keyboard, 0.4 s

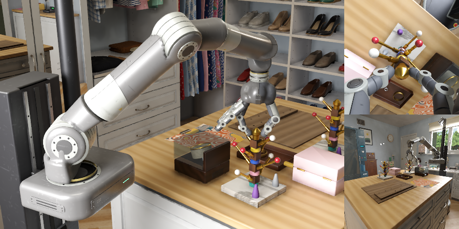R 271 593 1468, 0 100 1, -98 0 22, 28, tips 0 -27 176, 30 125 157, 0 25 179, -30 124 157. Base. Camera 823, -1 34 94, 100 2 0

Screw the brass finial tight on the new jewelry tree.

> x18 thumb 0 11 -4 index 0 -7 5 middle 0 -18 -7 ring 0 -7 6
